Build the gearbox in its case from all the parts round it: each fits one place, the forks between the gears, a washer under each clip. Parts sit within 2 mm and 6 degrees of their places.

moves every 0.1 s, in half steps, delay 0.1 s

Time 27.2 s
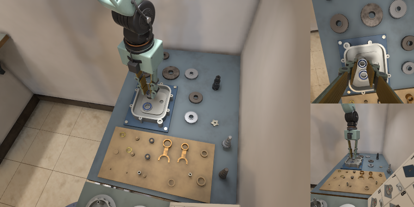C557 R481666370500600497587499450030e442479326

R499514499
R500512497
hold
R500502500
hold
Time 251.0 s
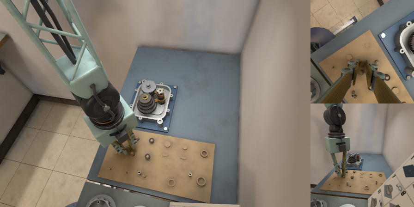C557 R461676318502600500582499557027e450474309

hold
hold
R499502499
R499506499
R499508499
R497508500
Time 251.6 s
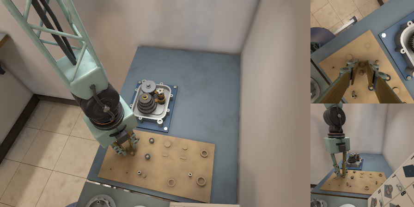C557 R461676318502600500582499557027e451474309

R497510500
R497514500
R499514501
R499514501499500501495
hold
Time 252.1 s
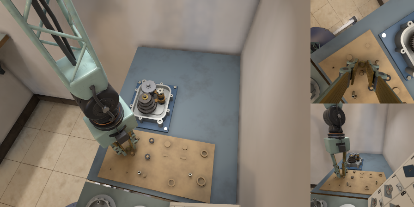C557 R461676318502600500582499557027e451474310

R499514501500500500500
hold
hold
hold
R499510501
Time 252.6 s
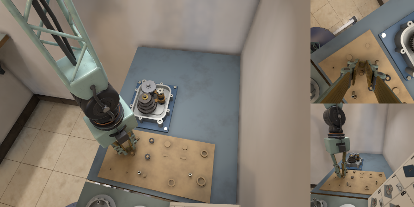C557 R461676318502600500582499557022e451474310

R500506500
R497504500
R497502500
R497500500
R500498500
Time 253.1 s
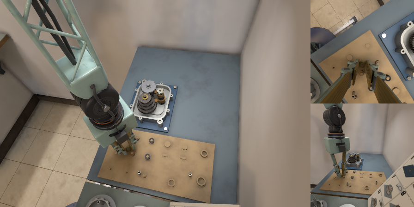C557 R460676318502600500582499557022e451474310

R501496501
R501496501
hold
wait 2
R499502499500500500490
R499504499
